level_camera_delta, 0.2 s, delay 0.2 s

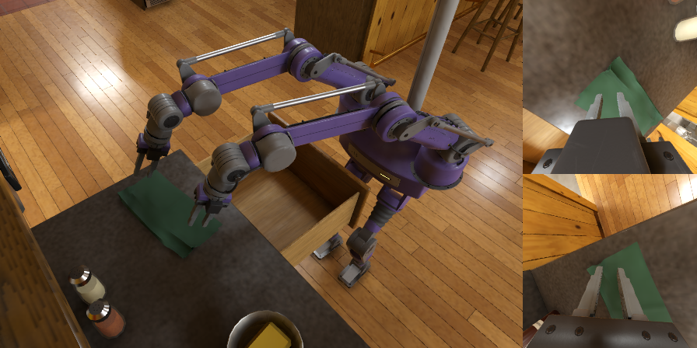R -334 830 695, -43 90 -8, 87 43 22, 27. L -156 829 528, -40 91 -5, -90 -41 -18, 27. Camera 1149, 1 77 64, 100 -1 0

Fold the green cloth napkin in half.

R510500515462541488500 L511501515461538491500
